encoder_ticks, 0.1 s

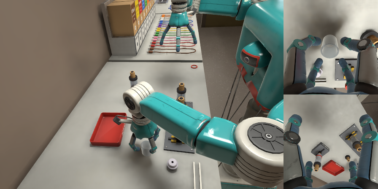R joints 93 29 -50 91 96 -114 -7, 417 -48 256, 0 0 -100, 0 100 0, 126, tips 0 -73 123, 72 0 123, 0 72 123, -72 0 123. L joints 66 60 -62 85 -95 89 -11, 521 340 52, 0 0 -100, 67 -74 0, 54, tips 0 34 123, 33 0 123, 0 -34 123, -34 0 123. Torso joints 456. Base. Camera 425 689 564, 19 -76 -63, -98 -16 -10
3105,2376,1484,3082,3139,754,1968,126,0,-73,123,72,0,123,0,72,123,-72,0,123,2804,2736,1348,3016,966,3055,1923,54,0,34,123,33,0,123,0,-34,123,-34,0,123,456,0,0,2048

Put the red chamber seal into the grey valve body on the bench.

3105,2376,1484,3082,3139,754,1968,126,0,-73,123,72,0,123,0,72,123,-72,0,123,2828,2747,1358,3020,985,3084,1924,54,0,34,123,34,0,123,0,-33,123,-33,0,123,456,0,0,2048
